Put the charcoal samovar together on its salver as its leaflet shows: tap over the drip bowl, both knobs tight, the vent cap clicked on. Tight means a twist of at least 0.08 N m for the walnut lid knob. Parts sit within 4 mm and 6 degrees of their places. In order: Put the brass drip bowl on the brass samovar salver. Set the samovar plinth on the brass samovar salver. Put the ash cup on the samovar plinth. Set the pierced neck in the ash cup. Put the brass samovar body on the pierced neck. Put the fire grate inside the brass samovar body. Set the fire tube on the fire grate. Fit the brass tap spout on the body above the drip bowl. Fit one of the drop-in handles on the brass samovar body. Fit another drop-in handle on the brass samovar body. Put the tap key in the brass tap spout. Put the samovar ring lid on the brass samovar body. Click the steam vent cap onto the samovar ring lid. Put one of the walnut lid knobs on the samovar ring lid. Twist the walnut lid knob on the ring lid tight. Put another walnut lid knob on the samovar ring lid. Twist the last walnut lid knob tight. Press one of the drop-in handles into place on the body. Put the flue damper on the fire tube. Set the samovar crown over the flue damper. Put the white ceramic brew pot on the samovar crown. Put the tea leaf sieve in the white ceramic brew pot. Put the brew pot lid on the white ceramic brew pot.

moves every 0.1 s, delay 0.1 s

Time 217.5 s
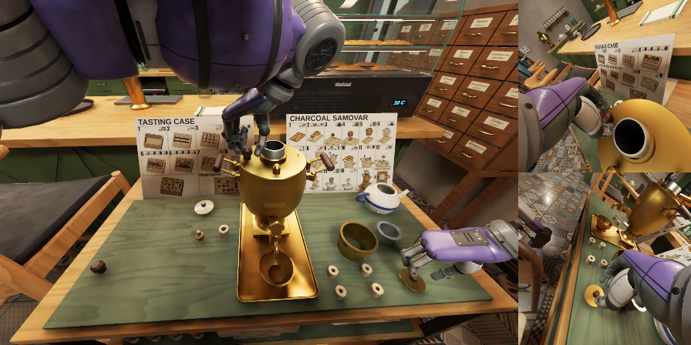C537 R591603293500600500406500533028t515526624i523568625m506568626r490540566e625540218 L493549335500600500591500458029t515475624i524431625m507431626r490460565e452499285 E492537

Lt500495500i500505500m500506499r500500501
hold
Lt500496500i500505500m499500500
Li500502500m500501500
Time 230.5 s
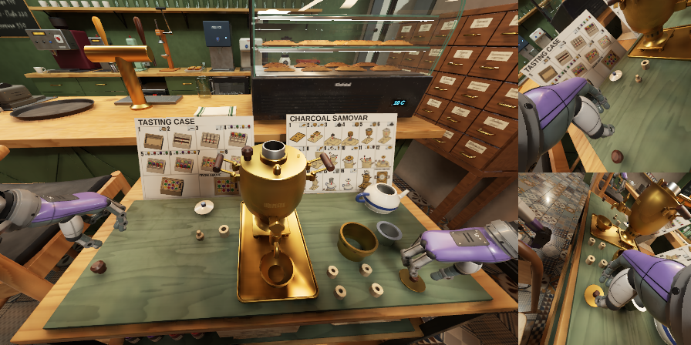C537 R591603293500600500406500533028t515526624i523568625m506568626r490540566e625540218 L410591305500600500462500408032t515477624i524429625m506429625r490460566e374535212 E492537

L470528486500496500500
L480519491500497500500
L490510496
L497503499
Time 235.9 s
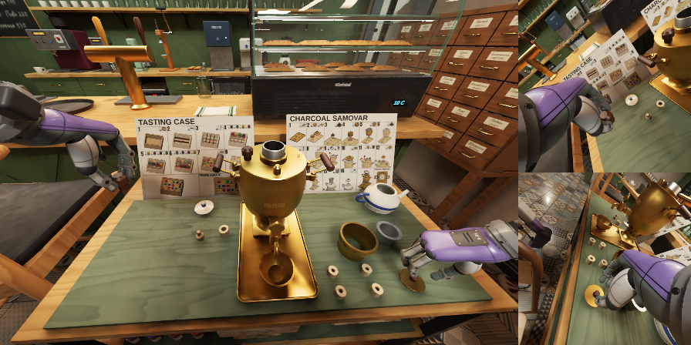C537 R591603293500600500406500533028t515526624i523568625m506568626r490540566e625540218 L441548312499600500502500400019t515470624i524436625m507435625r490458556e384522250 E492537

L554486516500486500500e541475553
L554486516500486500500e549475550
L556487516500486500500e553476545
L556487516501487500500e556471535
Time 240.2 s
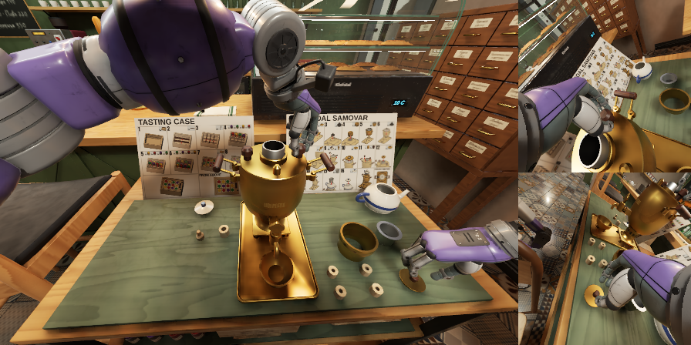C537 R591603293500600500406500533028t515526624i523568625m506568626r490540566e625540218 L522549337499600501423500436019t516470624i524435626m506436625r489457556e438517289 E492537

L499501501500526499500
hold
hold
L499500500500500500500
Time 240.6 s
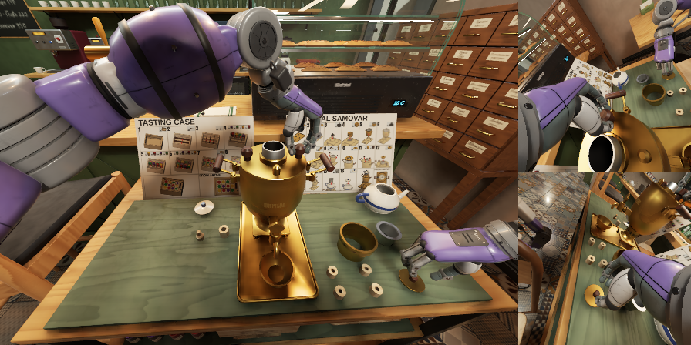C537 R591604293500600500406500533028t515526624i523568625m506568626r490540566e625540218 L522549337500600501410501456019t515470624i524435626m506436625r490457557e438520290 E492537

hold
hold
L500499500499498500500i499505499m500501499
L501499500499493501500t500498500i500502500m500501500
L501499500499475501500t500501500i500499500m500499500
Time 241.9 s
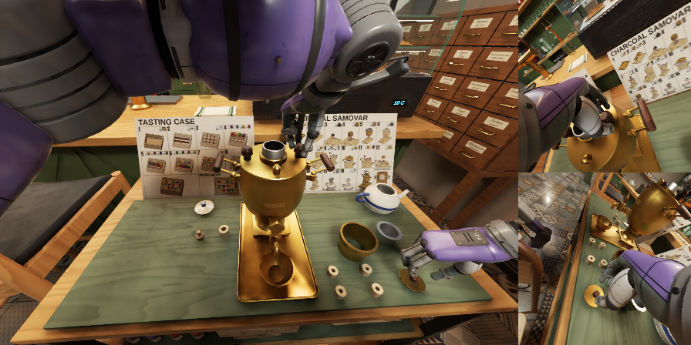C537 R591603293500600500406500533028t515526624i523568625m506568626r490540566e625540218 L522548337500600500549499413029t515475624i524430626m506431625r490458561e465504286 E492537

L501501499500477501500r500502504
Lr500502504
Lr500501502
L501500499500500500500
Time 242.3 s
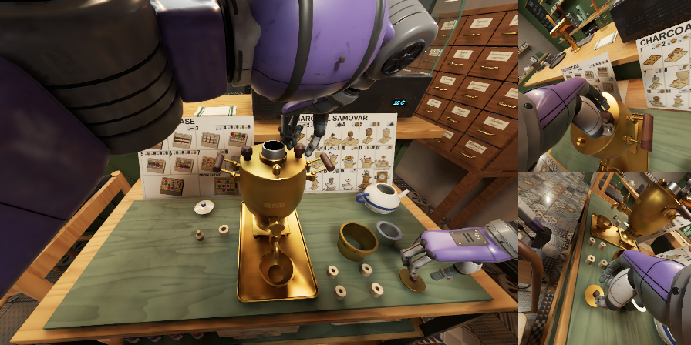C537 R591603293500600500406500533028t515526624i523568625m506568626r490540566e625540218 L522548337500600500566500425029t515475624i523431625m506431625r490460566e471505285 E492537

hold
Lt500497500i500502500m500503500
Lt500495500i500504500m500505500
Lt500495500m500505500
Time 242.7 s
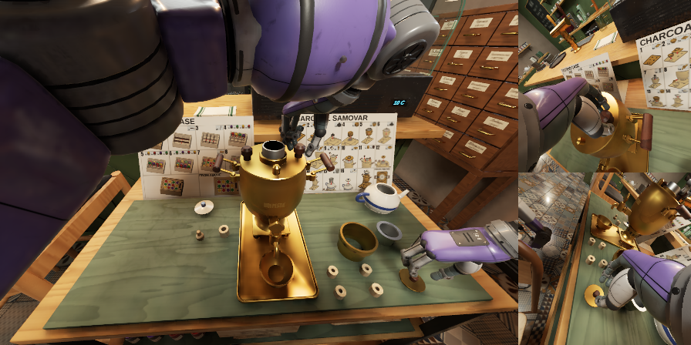C537 R591603293500600500406500533028t515526624i523568625m506568626r490540566e625540218 L522548337500600500566500425025t515473624i523433625m506434625r490460566e471505284 E492537

Lt500495500i500504500m500505500
Lt500499500i500504500m500499500
Lt500499499i500499500m500502499
Lt500494498i500501499m500504498r500500499
Lr500500497
L500500500500503500500t500496499e497496499
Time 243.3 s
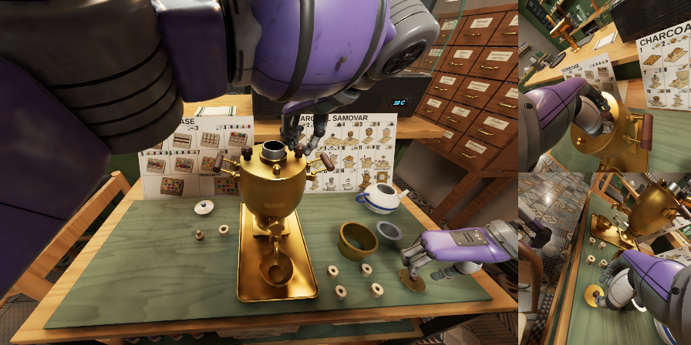C537 R591603293500600500406500533028t515526624i523568625m506568626r490540566e625540218 L522548337500600500566500425020t515470624i524435625m506435625r490460564e471505284 E492537

L500500500500516500500r500500497e483493501
L500500499500530500500r500500497
L499500499500545500500t500496499r500499498
L499500500499556499500t500495499r500499498
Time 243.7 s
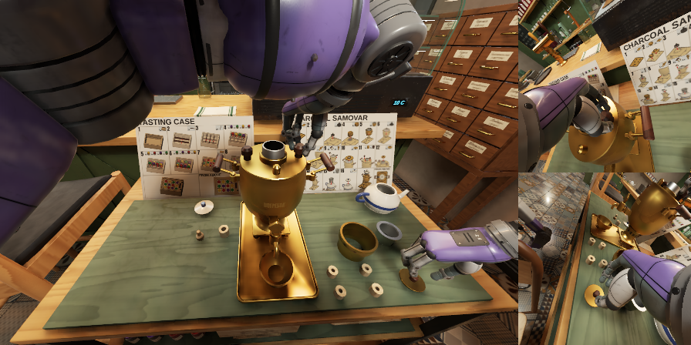C537 R591603293500600500406500533028t515526624i523568625m506568626r490540566e625540218 L522548336499600500532500405020t515470624i524435625m506435625r490460561e460503286 E492537

L499500500499561499500e444514506
L499500500500561499500t500494499i499502500m500504499r500499498
L499500500500560499500
L499500501499557499500r500499498e477529505
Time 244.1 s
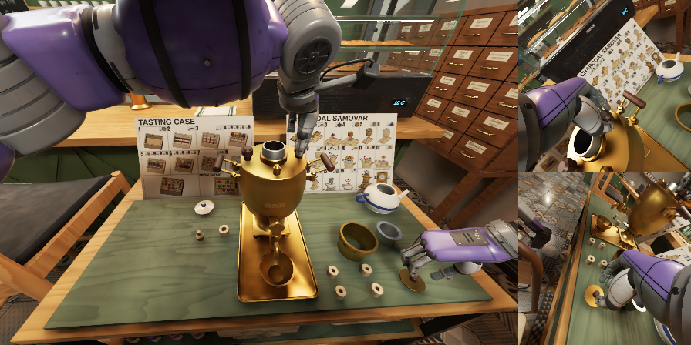C537 R591603293500600500406500533028t515526624i523568625m506568626r490540566e625540218 L522548336499600500449500414020t516470624i523435625m506435625r490458559e440511288 E492537

L499500502500549499500
L499500501500539499500
L499500501500525499500
hold
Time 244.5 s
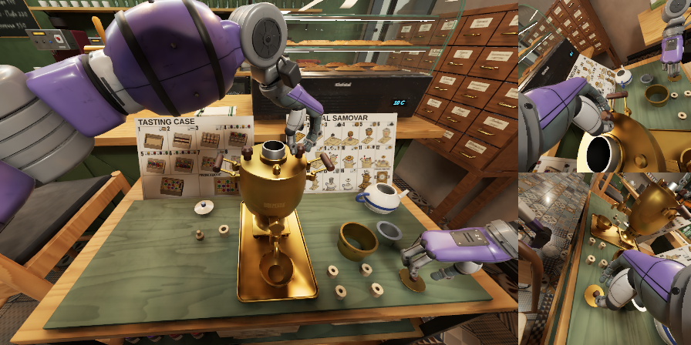C537 R591603293500600500406500533028t515526624i523568625m506568626r490540566e625540218 L522548337500600500411500455020t516470624i523435625m506435625r490458557e438519290 E492537

Lt498495499m500503499
Lt498497499i500501500r500500501
Lm500502499
L500500500500498501500t500499500m500501500
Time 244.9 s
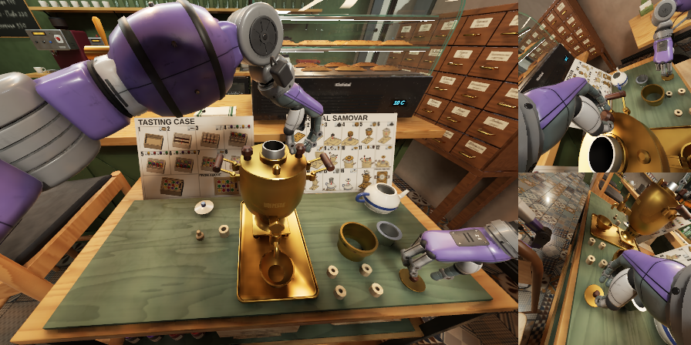C537 R591603293500600500406500533028t515526624i523568625m506568626r490540566e625540218 L522548337500600500410500456021t516471624i523435625m506435625r490458558e439520290 E492537

L500500500500494501500t501500500i500499500m500499500r500500499
L500501500500477500500t501501500m500499500r500500499e495485496
L500501499500459500500t500502500i500498500m500498500
L501500499500446500500t500502500i500497500m500497500
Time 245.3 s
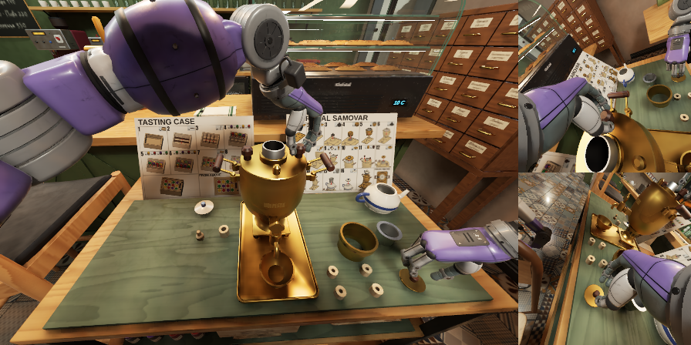C537 R591603293500600500406500533028t515526624i523568625m506568626r490540566e625540218 L522549337500600500428499431024t516472624i523433625m506434626r490458557e438514288 E492537

L502500499500442500500t500503500i500497500
L502500500500439500500m500498500r500500501e538473495
L501499500501437500500t500502500i500500499r500501504
L501499501501438501500t499501500i500501500r500501505e558485493
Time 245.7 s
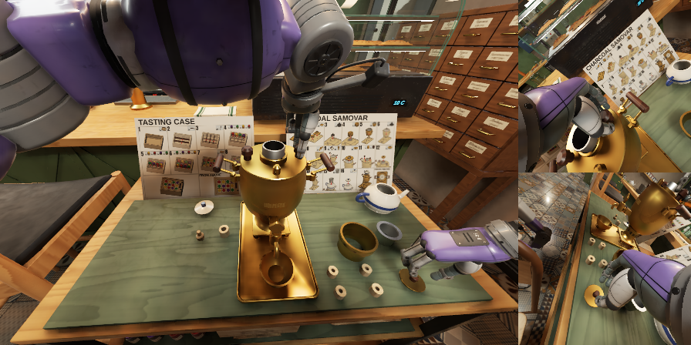C537 R591603293500600500406500533028t515526624i523568625m506568626r490540566e625540218 L522549337500600499503499400029t516475624i523431625m506431626r490458559e451504287 E492537

L501500500500436501500r500501505
L502500499500451501500i500500501r500501505
L501500498500474501500
L500500499500492501500
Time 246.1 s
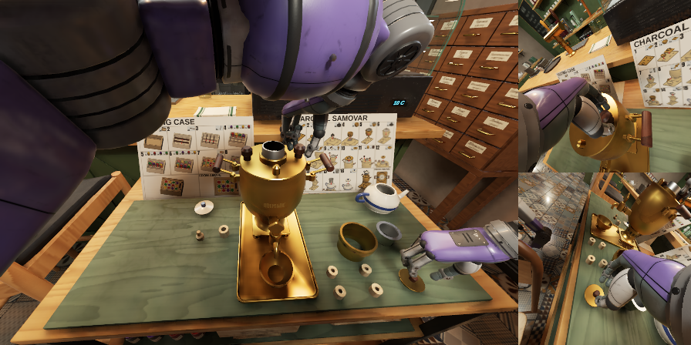C537 R591604293500600500406500533028t515526624i523568625m506568626r490540566e625540218 L522549337500600500565500424029t515475624i523431626m506431626r490460565e471504284 E492537

L499500500500499500500
hold
Lt500495500i500507500m500506500
hold
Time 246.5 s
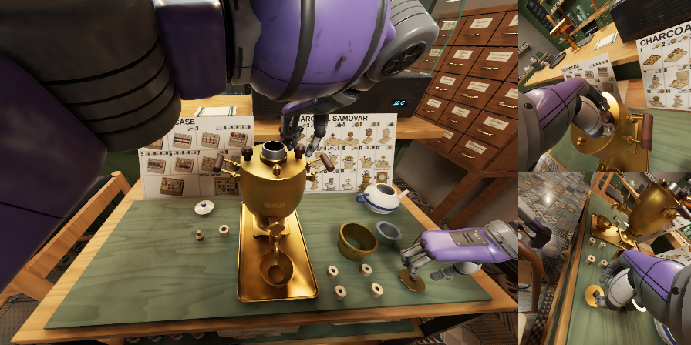C537 R591604293500600500406500533028t515526624i523568625m506568626r490540566e625540218 L522549337500600500566500425027t515474624i524432626m506432626r490460566e471504284 E492537

Lt500495500m500506500
Lt500499500i500503499m500502499
Lt500495498i500504498m500503498r500500499
Lt500493498i499505498m500503498r500500497
L500500499500508500500t500492498i499505499m500504499
L500500499500521500500m500504499r500500497
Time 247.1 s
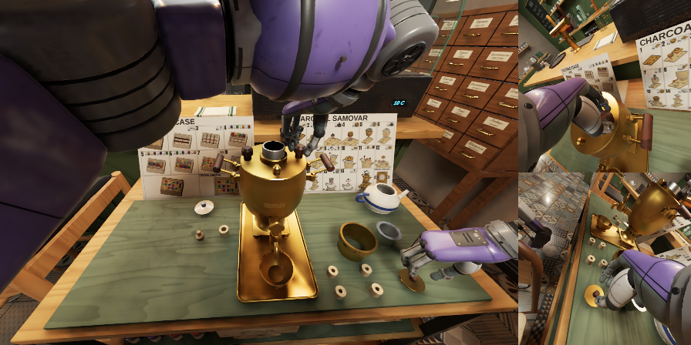C537 R591604293500600500406500533028t515526624i523568625m506568626r490540566e625540218 L523549337500600500565500424020t515471624i524437625m506436625r490460564e470504284 E492537

L499500500500537500500r500500497e462493504
L499500500499550500500
L499500500499559500500r500500497
L499501500499562499500e445518506
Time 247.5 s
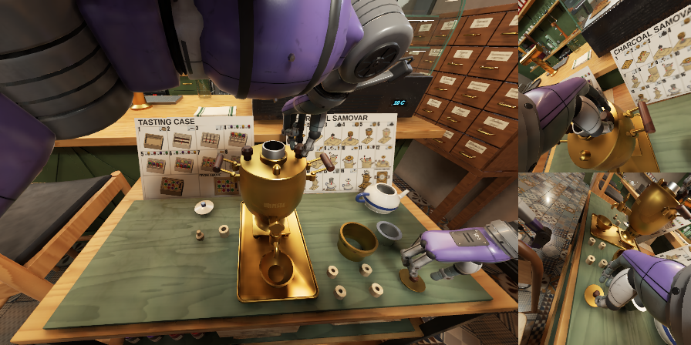C537 R591603293500600500406500533028t515526624i523568625m506568626r490540566e625540218 L522548336499600500513500401020t515471624i524437626m506436626r490460561e452504287 E492537

L498500500500561499500
L498500500500559499500r500499499
L499500501500554499500
L499500502500545499500
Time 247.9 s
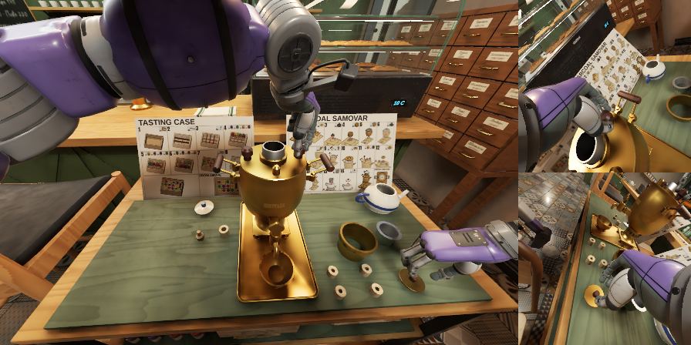C537 R591604293500600500406500533028t515526624i523568625m506568626r490540566e625540218 L522549336499600500435500424020t515471624i524436626m506436626r490459558e438515289 E492537

L499500501500534499500r499499499e503517505
L499500501500518500500
hold
L500500500
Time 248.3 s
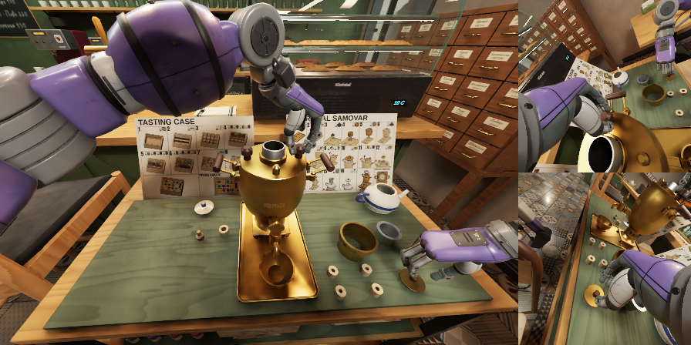C537 R591603293500600500406500533028t515526624i523568625m506568626r490540566e625540218 L522548337500600501410500456020t516471624i524437626m506436626r489458557e439519290 E492537

hold
hold
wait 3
L500500499499498500500t500496499i500503499m500502499
L500500500499493500500t500499500i500501500m500501500
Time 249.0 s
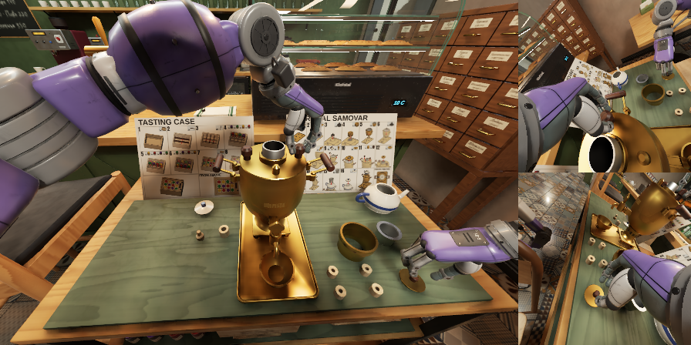C537 R591603293500600500406500533028t515526624i523568625m506568626r490540566e625540218 L522549337500600500411500455020t515471624i524437626m506436626r489458557e439519290 E492537

L500501500500475500500t500501500i500499500m500499500
L500501500500457500500t500501500i500498500m500498500
L501500499500446500500t500502500i500497500m500497500e509467492
L502499499500443500500t500503500i500497500m500497500
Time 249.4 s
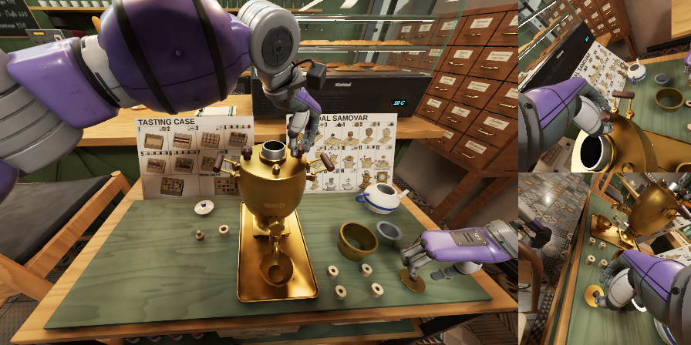C537 R591603293500600500406500533028t515526624i523568625m506568626r490540566e625540218 L522549336500600499445499416024t515473624i524434626m506434626r489458557e439511288 E492537

L502499500501440501500i500497500m500497500
L501500501501437501500i500496500r500501503
L501500501501436500500i500498500r500501505e559497498
L501500500501437500500r501502506
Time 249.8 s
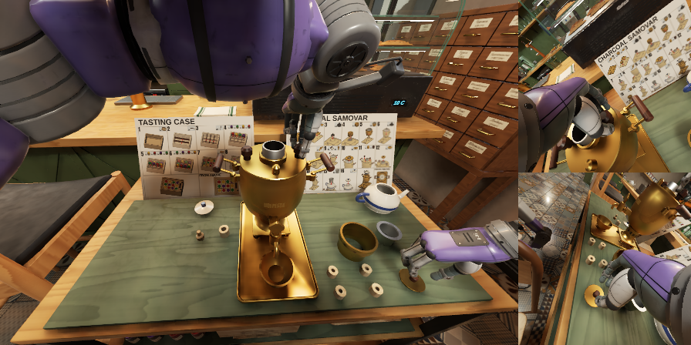C537 R591603293500600500406500533028t515526624i523568625m506568626r490540566e625540218 L522549337501600500528500404030t515475624i524430626m506431626r489459560e458504286 E492537

L501500499500452501500r501501505
L501500499500476501500
Lr500500502
hold
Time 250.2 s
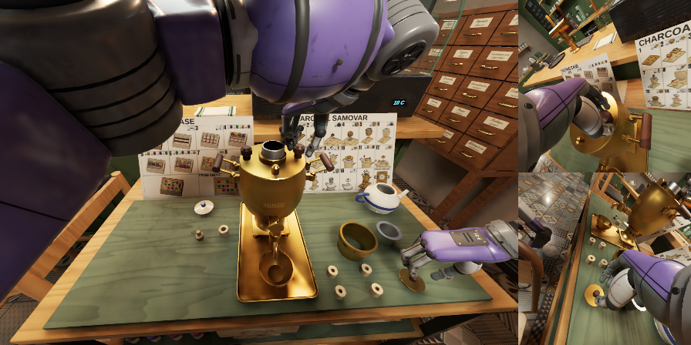C537 R591603293500600500406500533028t515526624i523568625m506568626r490540566e625540218 L523549337500600500566500425030t515475624i524430626m506431626r490460565e471505285 E492537

Lt500499500i500503499m500501499
Lt500495500i500507499m500506499
Lm500505500
Lt500495500i500505500m500504500
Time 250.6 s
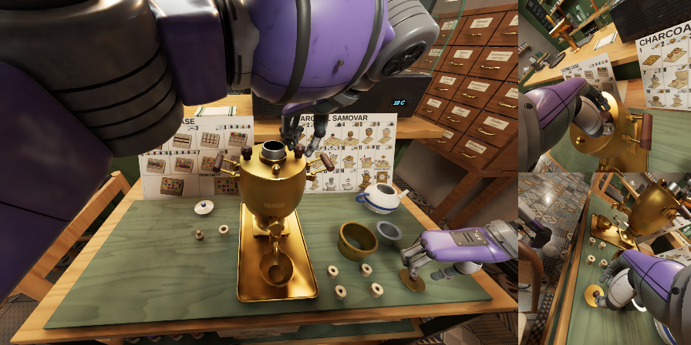C537 R591603293500600500406500533028t515526624i523568625m506568626r490540566e625540218 L523549337500600500566500424022t515472624i524436625m506434625r490460566e471505285 E492537

Lt500499500i499500500m500501500
Lt500495499i499501500m500502499r500500499
Lt501494498i499502499m500503498r500500497
L500500499500508500500t501493498i499504499m500505498
L500500499500522500500r500500497
L499500500500539500500t500494499r500500497e459495505
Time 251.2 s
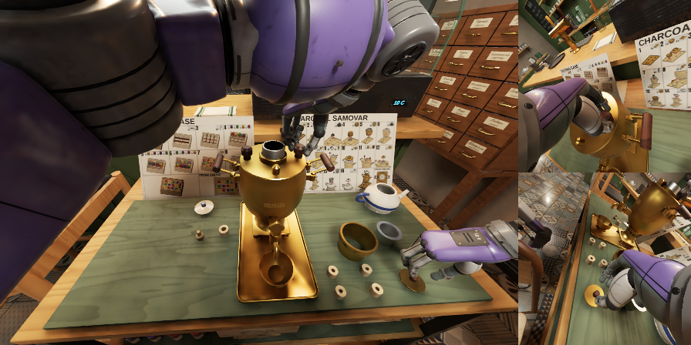C537 R591603293500600500406500533028t515526624i523568625m506568626r490540566e625540218 L523549336500600500559500419020t516470624i523436625m506434625r490460563e466505286 E492537

L498500500499552500500i500504499
L498500500499559500500r500500497
L498500500499561500500e447517504
L498500501500561499500
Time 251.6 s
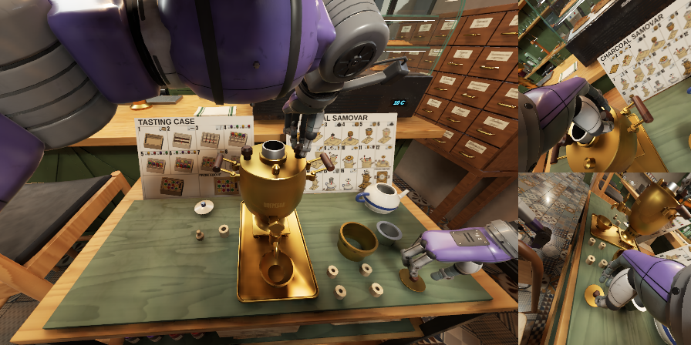C537 R591603293500600500406500533028t515526624i523568625m506568626r490540566e625540218 L522549336499600500490500401020t516471624i524437625m507435625r490460559e446508288 E492537

L498500501500559499500t498493498r500499499
L499500502500553499500
L499500502500544499500
L499500501499532499500r500499499e504514504
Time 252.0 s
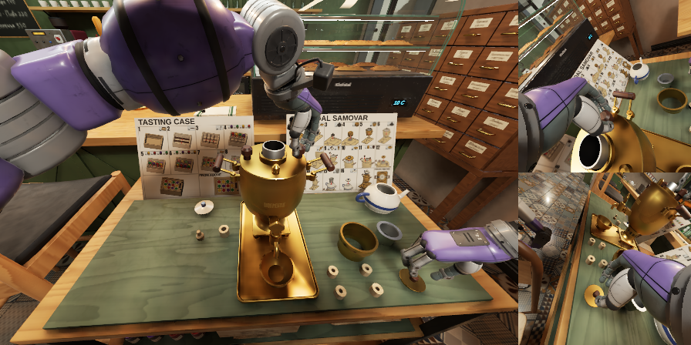C537 R591603293500600500406500533028t515526624i523568625m506568626r490540566e625540218 L522549336499600501422500438019t516471624i524437625m507435625r490459558e438519290 E492537

L500500501499517499500
hold
hold
hold
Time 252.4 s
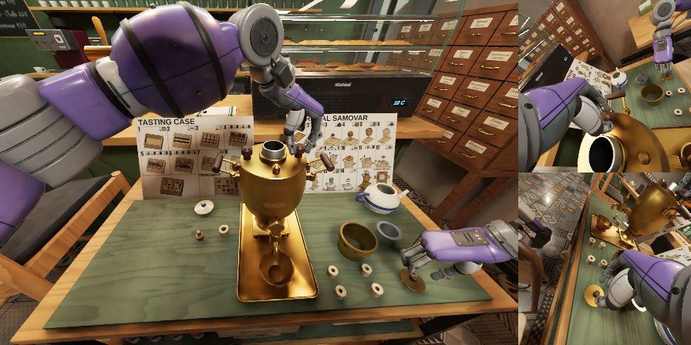C537 R591603293500600500406500533028t515526624i523568625m506568626r490540566e625540218 L522549337500600500410500457019t515471624i524437625m507435625r490458557e439520290 E492537

L500500500500497500500t499496499i500502500m500502500
L500500501500492500500t500499500i500501500m500501500
L500500500500475501500t500501500i500499500m500499500
L500500500500457501500t500502500i500498500m500498500
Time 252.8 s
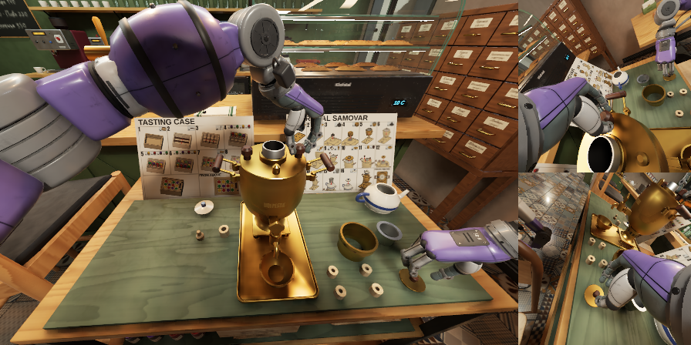C537 R591603293500600500406500533028t515526624i523568625m506568626r490540566e625540218 L522549337500600500414500449021t515472625i524437625m507435625r490458557e438518290 E492537

L500500499500446500500t500502500i500497500m500497500e509470494
L501500499500441500500t500503500i500497500m500497500
L502500500500439500500i500497500
L502500501501439500500i500499500e550479495
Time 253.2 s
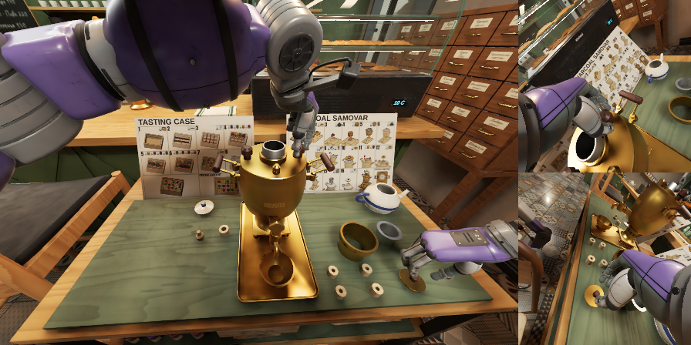C537 R591603293500600500406500533028t515526624i523568625m506568626r490540566e625540218 L522549336500600499474499403027t515474624i524433626m507431625r490458557e447507288 E492537

L501500501501438501500i500499500r500501504
L501500500500437501500t500501500r500501505
L502500499500451501500i499499500r500501506
L501500498500475501500r500501505
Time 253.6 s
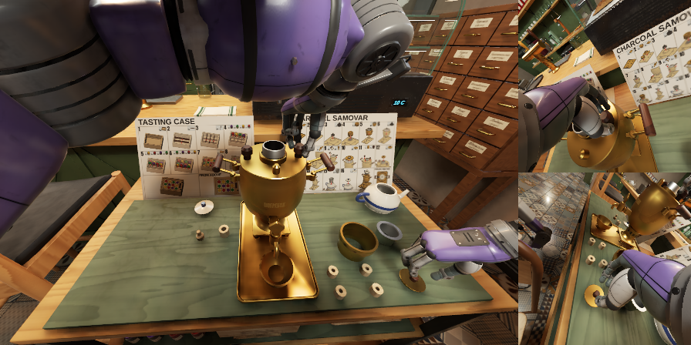C537 R591603293500600500406500533028t515526624i523568625m506568626r490540566e625540218 L522548337500600500557500418029t515475624i524432626m507431625r490459561e469505285 E492537

hold
Lr500500502
Lt500499500i500501500m500501500
Lt500495500i500506500m500505500
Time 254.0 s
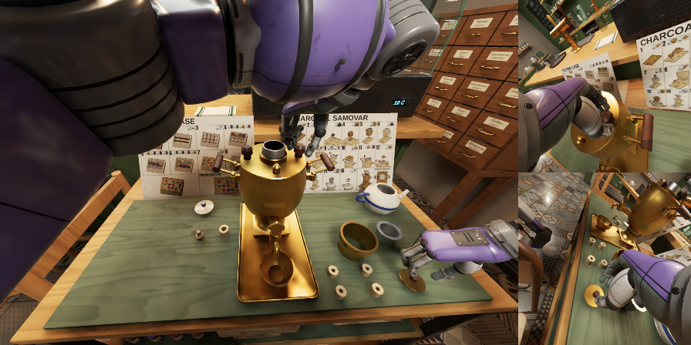C537 R591603293500600500406500533028t515526624i523568625m506568626r490540566e625540218 L522548337500600500566500425030t515476624i523431626m507431625r490460565e471505285 E492537

hold
Lt500495500i500506500m500505500
Lt500499499i500502499m500501499
Lt501495499i500503499m499502499r500500499
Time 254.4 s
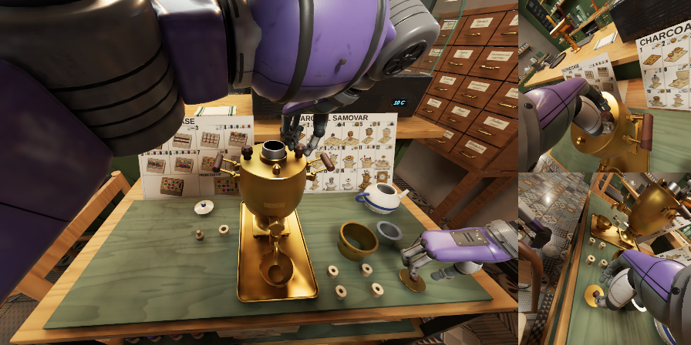C537 R591603293500600500406500533028t515526624i523568625m506568626r490540566e625540218 L522548337500600500566500425021t515471624i524436625m506435625r490460566e471505285 E492537

Lt501493498m499503498r500500497
L500500500500509500500i499504499e490496501
L500500500500523500500m500504499r500500497
L499500500500539499500r500500497
L499500500499551499500t500494499e447501506
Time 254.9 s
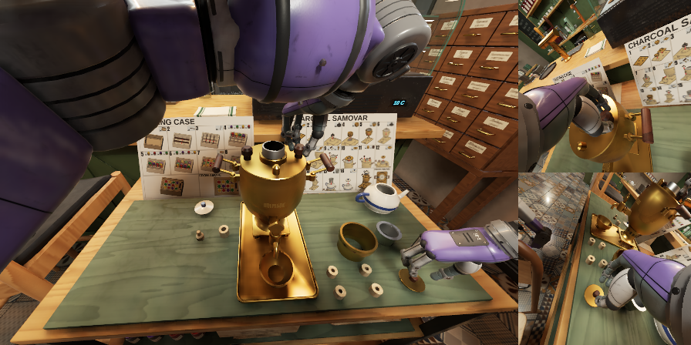C537 R591603293500600500406500533028t515526624i523568625m506568626r490540566e625540218 L523549337500600500541500409020t516470624i523436625m506435625r490460562e462504286 E492537

L499500500499559499500r500500497
L499500500500561500500
L498500501500561499500e457522504
L498501501499558499500t499494498r500499499
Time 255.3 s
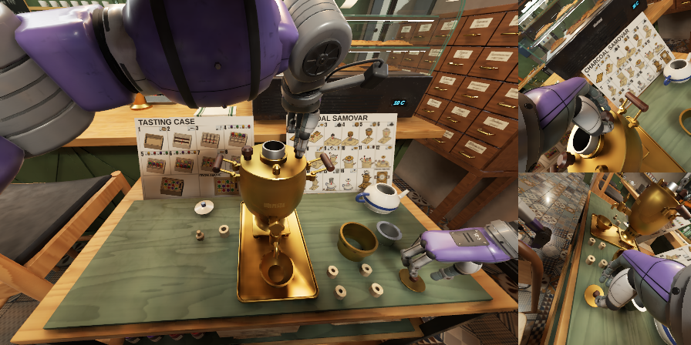C537 R591603293500600500406500533028t515526624i523568625m506568626r490540566e625540218 L522549336499600500458500409020t516471624i523436625m506436625r490460559e442510288 E492537

L499500501499553499500
L499500501500545499500
L499500502500532499500m500502499r499499499
L500500501500516499500
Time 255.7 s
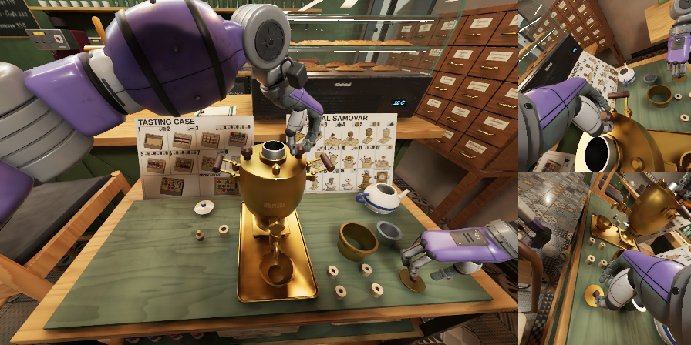C537 R591603293500600500406500533028t515526624i523568625m506568626r490540566e625540218 L522549337500600500412500452020t516471624i523436625m506436625r490458558e438520290 E492537

hold
L500500500
hold
Lt499497500i500502500m500501500
L500500501500497501500t500499500i500501500m500501500
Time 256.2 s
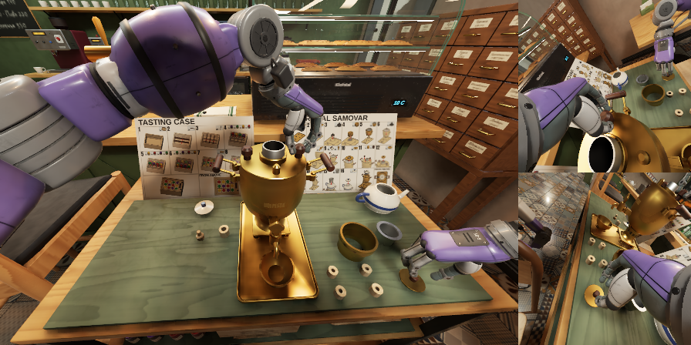C537 R591603293500600500406500533028t515526624i523568625m506568626r490540566e625540218 L522549337500600500410501456020t515471624i523436626m506435625r489458557e439520290 E492537

L500500501500486501500t500501500i500499500m500499500
L500501500500467501500t500502500i500498500m500498500e496481495
L500501499500452500500t500502500i500497500m500497500
L501500499500444500500t500502500i500497500m500497500
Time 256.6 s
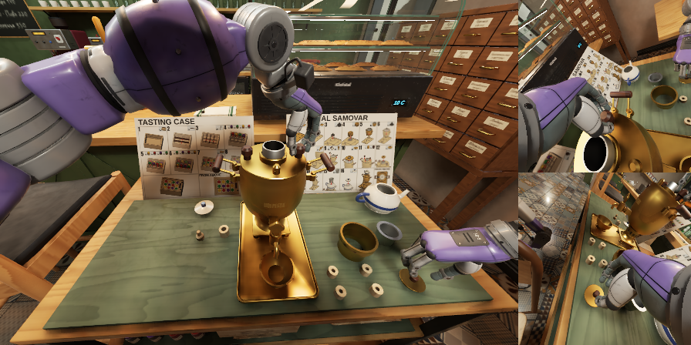C537 R591603293500600500406500533028t515526624i523568625m506568626r490540566e625540218 L522549337499600500435499424024t515473624i524434626m506433625r489458557e439514289 E492537

L502500499500441500500e530471495
L502500500501439500500i500498500r500501502
L501499501501437500500t500501500m500499500r500501505e554481494
L501500500500437500500t500501500r501501505
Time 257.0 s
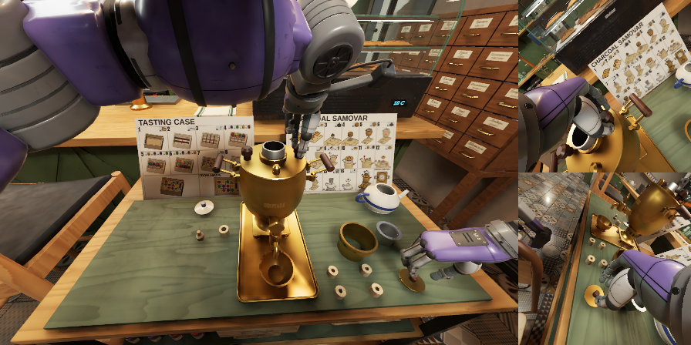C537 R591604293500600500406500533028t515526624i523568625m506568626r490540566e625540218 L522549337500600500514500401028t515474624i524431626m506431625r489459559e454504287 E492537

L502499500500440501500r501501505
L502500499500462501500t500501500r500501504
L501500498500485501500
Lr500500502
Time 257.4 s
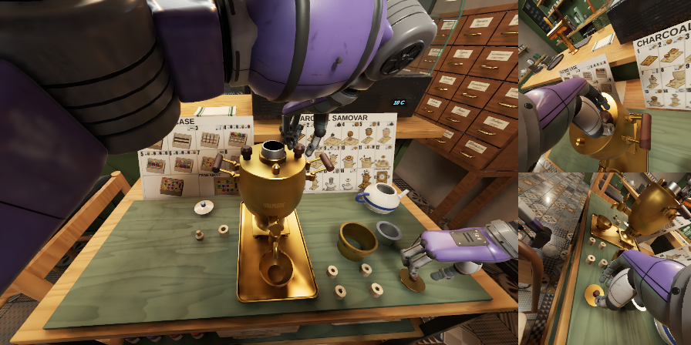C537 R591603293500600500406500533028t515526624i523568625m506568626r490540566e625540218 L523549337500600500566500424029t515475624i524431626m506431625r490460565e471505285 E492537

hold
L501501500500500500500t500497500i500504500m500503500
Lt500495500i500506500m500505500
Li500506500
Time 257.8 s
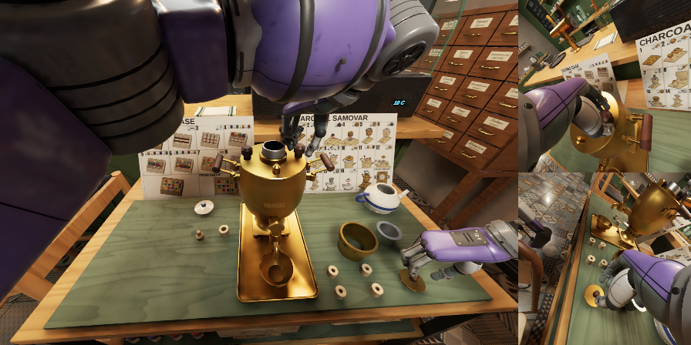C537 R591603293500600500406500533028t515526624i523568625m506568626r490540566e625540218 L523549337500600500566500425025t515473624i524434626m506433625r490460566e471505284 E492537

Lt500496500i500504499m501500500
Lt500499499m500501499
Lt500495499i499504499m500503499r500500498
L500500500500502500500t500496499r500500497
L500500500500514500500e485494501
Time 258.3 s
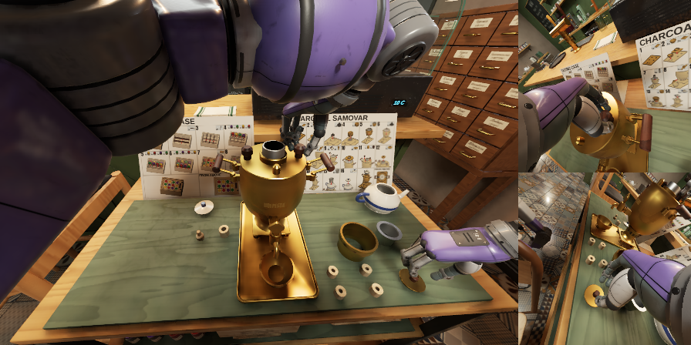C537 R591603293500600500406500533028t515526624i523568625m506568626r490540566e625540218 L523549337500600500565500424020t515471624i524436626m506435625r490460564e471505285 E492537

L499500500500529500500i500503499r500500497
L498500500499545500500r500500497
L498500500499556500500e442504506
L498500500499561499500t500494498i499503499m500503499r500499498
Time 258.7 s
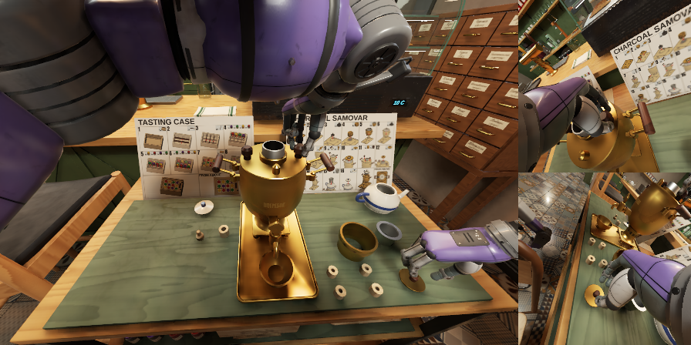C537 R591603293500600500406500533028t515526624i523568625m506568626r490540566e625540218 L523549337499600499514500401020t516471624i524437625m506435625r490460561e455504287 E492537

L498500500500562499500r500499498
L498500500500560499500t499493498i499504499e460525504
L498500501500558499500r500499498
L499500502500551499500t499494499
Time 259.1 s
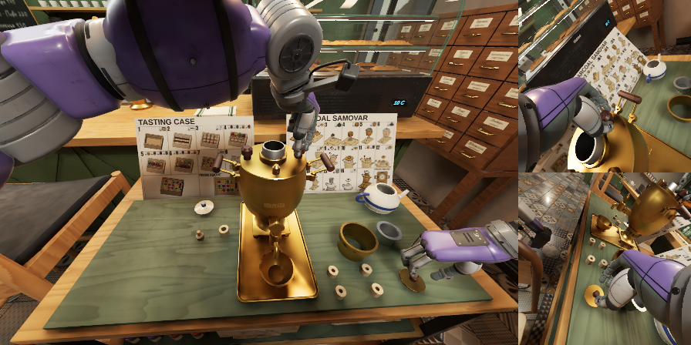C537 R591603293500600500406500533028t515526624i523568625m506568626r490540566e625540218 L522549337499600500434499425020t516471624i524437625m506435625r490459559e438513288 E492537

L499500502500541499500
L499499502500526499500
hold
hold
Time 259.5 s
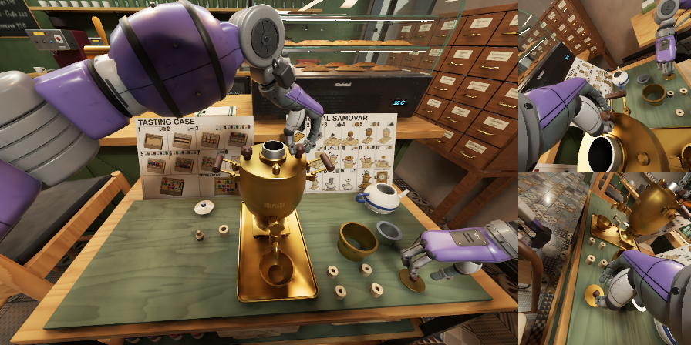C537 R591603293500600500406500533028t515526624i523568625m506568626r490540566e625540218 L522549337500600500410500456020t516471624i524437625m506435625r490458558e439520290 E492537

L500500501500500500500
hold
Lt498495499
Lt498496499i500503499m500502499
L499500500500498500500t499498500i500501500m500501500
L499500501500495500500t501500500i500499500m500499500
L500500500500479501500t500501500m500499500
